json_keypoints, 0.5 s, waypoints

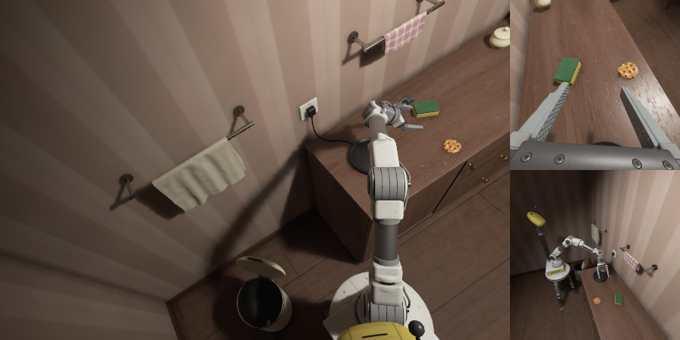R 468 -534 972, -9 -76 -64, -94 28 -21, 80. Camera -9 171 1973, 55 -8 -83, -48 -85 -23
{"arm": {"points": [478.2, -442.5, 1049.0, 514.5, -548.4, 983.0, 421.0, -520.1, 961.8]}}

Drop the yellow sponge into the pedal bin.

{"arm": {"points": [529.9, -542.9, 890.4, 598.1, -642.1, 841.4, 499.6, -659.3, 841.1]}}
